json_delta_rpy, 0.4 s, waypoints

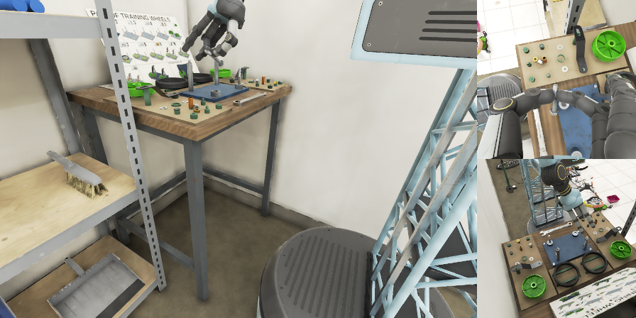R 585 -48 949, 16 48 -86, 95 -32 0, 1, tips 0 -15 158, 30 101 174, 0 10 160, -30 106 172. Base. Camera 146 586 1012, 40 -78 -49, -88 -48 3

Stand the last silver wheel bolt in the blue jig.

{"arm": {"position": {"x": -5.7, "y": -13.4, "z": -1.5}, "rotation": {"roll": 13.1, "pitch": -4.4, "yaw": -12.1}, "grip": 0.00, "thumb": {"thumb_x": 0.0, "thumb_y": 2.1, "thumb_z": -1.2}, "index": {"index_x": 0.0, "index_y": -0.1, "index_z": 0.1}, "middle": {"middle_x": 0.0, "middle_y": -4.5, "middle_z": -2.3}, "ring": {"ring_x": 0.0, "ring_y": 4.9, "ring_z": -3.6}}}
